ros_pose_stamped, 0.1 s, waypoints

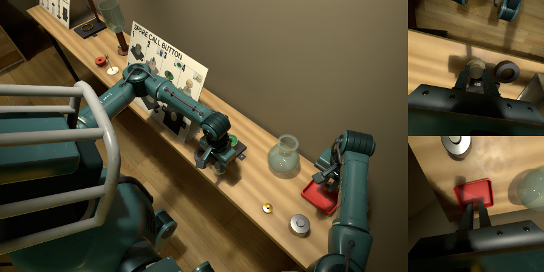R 584 -256 76, 0 0 -100, -6 100 0, 13. L 406 24 44, 0 0 -100, -6 100 0, 30. Base. Camera 130 -321 817, 33 49 -81, 76 -64 -8
right_pose: {position: {x: 0.5844, y: -0.2565, z: 0.0764}, orientation: {x: 0.031, y: -1.000, z: -0.001, w: 0.001}}
right_gripper: {position: 0.0132}
left_pose: {position: {x: 0.4061, y: 0.0236, z: 0.0440}, orientation: {x: -0.030, y: 1.000, z: 0.000, w: 0.000}}
left_gripper: {position: 0.0300}
base: {forward: 0.0000, left: 0.0000, turn_left: 0.000}

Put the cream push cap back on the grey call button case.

right_pose: {position: {x: 0.5843, y: -0.2565, z: 0.0770}, orientation: {x: 0.031, y: -1.000, z: -0.002, w: -0.001}}
right_gripper: {position: 0.0075}
left_pose: {position: {x: 0.4547, y: 0.0457, z: 0.0984}, orientation: {x: -0.030, y: 1.000, z: 0.001, w: -0.002}}
left_gripper: {position: 0.0221}
base: {forward: 0.0000, left: 0.0001, turn_left: 0.000}
